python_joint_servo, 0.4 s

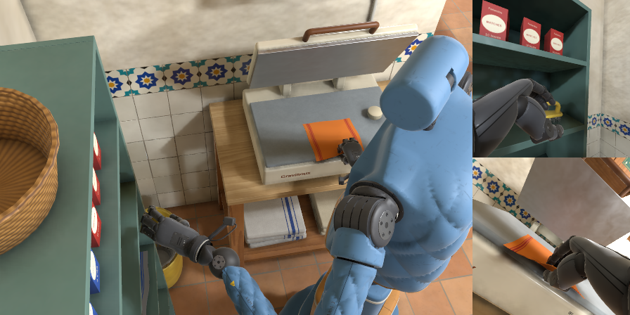R joints -9 36 -56 96 -56 -90 121, 286 -341 7, 40 -39 -83, 59 -58 56, 6, tips 20 41 121, 25 61 126, 6 67 125, -15 76 121. L joints -31 58 24 128 1 -25 101, 464 423 398, 77 -38 -52, -63 -54 -55, 43, tips 17 -17 123, 26 -76 125, 6 -76 125, -15 -76 121. Torso joints 629. Camera -81 843 1431, 38 -51 -77, -82 -58 -1
right.servo_j([-0.160, 0.623, -0.976, 1.673, -0.975, -1.570, 2.106])
right.gripper.move(0.006)
right.move_thumb(0.020, 0.041, 0.121)
right.move_index(0.025, 0.061, 0.126)
right.move_middle(0.006, 0.067, 0.125)
right.move_ring(-0.015, 0.076, 0.121)
left.servo_j([-0.542, 1.013, 0.423, 2.232, 0.016, -0.443, 1.770])
left.gripper.move(0.043)
left.move_thumb(0.017, -0.017, 0.123)
left.move_index(0.026, -0.076, 0.125)
left.move_middle(0.006, -0.076, 0.125)
left.move_ring(-0.015, -0.076, 0.121)
torso.move(0.629)

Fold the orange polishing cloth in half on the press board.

right.servo_j([-0.157, 0.624, -0.973, 1.669, -0.970, -1.565, 2.106])
right.gripper.move(0.000)
right.move_thumb(0.025, 0.068, 0.107)
right.move_index(0.024, 0.057, 0.125)
left.servo_j([-0.539, 1.014, 0.420, 2.232, 0.016, -0.445, 1.771])
left.gripper.move(0.042)
left.move_thumb(0.017, -0.016, 0.123)
left.move_middle(0.006, -0.077, 0.125)
